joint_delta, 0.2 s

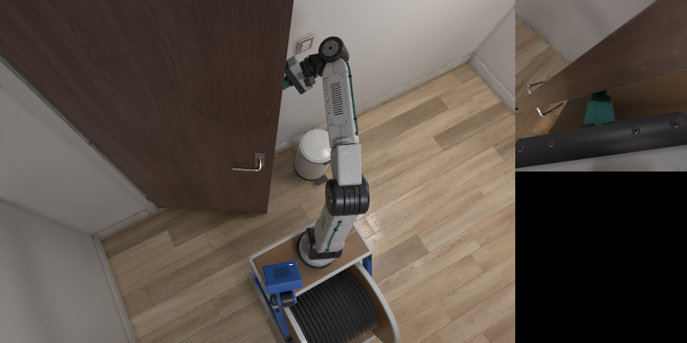R joints 23 3 75 61 107 25, 711 -32 1459, 16 85 -51, 44 40 80, 0. Camera 162 314 2413, 31 -17 -93, -46 -89 1

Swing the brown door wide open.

R486447544469503501500
